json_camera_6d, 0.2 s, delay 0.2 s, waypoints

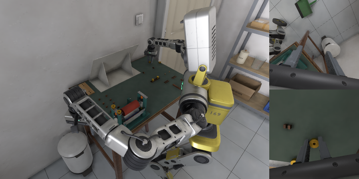R 149 -272 1502, -2 76 66, -90 -29 31, 22. L -217 183 680, -3 76 65, -99 -10 8, 60. Base. Camera 805, 2 -76 -65
{"right": {"position": [0.149, -0.272, 1.502], "rotation": [-0.428, 0.587, -0.687, -0.904, -0.291, 0.314], "gripper": 0.022}, "left": {"position": [-0.217, 0.183, 0.680], "rotation": [-0.124, 0.642, -0.757, -0.992, -0.100, 0.078], "gripper": 0.060}, "base": [0.000, 0.000, 0.000]}

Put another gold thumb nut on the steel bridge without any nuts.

{"right": {"position": [0.131, -0.236, 1.420], "rotation": [-0.039, 0.653, -0.756, -0.999, -0.040, 0.017], "gripper": 0.000}, "left": {"position": [-0.216, 0.184, 0.680], "rotation": [-0.138, 0.640, -0.756, -0.990, -0.109, 0.088], "gripper": 0.060}, "base": [0.001, 0.000, 0.001]}
